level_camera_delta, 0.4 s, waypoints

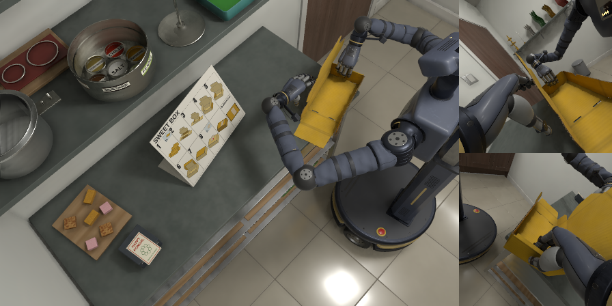R 413 1522 1155, -2 100 -4, -47 -5 -88, 4, tips 15 37 125, 21 56 126, 3 55 125, -12 55 119, -27 67 109. L 192 1412 985, 39 83 40, -59 56 -59, 96, tips 15 12 123, 21 -106 124, 4 -106 125, -12 -106 122, -28 -104 102. Base. Camera 2392, -8 89 45, 100 9 0

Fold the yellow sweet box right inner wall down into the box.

R496500498500500500496t502531486i500494498m501492496r500497499l500500500 L450508482t499499500i500500500m500501500r500500500l500500500 B500500500
